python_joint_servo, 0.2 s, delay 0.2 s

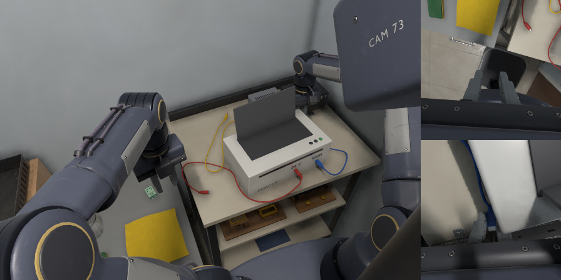R joints 18 59 23 58 -42 71 -163, 616 -285 53, -4 0 -100, 10 100 0, 15. L joints -92 -3 -78 113 -24 75 36, 339 223 258, -1 1 -100, 24 -97 -1, 27. Torso joints 505. Base. Camera -79 183 825, 67 -12 -74, -27 -96 -9
right.servo_j([0.310, 1.035, 0.403, 1.009, -0.739, 1.246, -2.847])
right.gripper.move(0.015)
left.servo_j([-1.612, -0.057, -1.366, 1.972, -0.414, 1.305, 0.630])
left.gripper.move(0.027)
torso.move(0.505)
base.move(0.000, 0.000, 0.000)

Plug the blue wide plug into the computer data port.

right.servo_j([0.310, 1.034, 0.403, 1.010, -0.739, 1.245, -2.847])
right.gripper.move(0.006)
left.servo_j([-1.443, -0.300, -1.203, 1.928, -0.623, 1.474, 0.648])
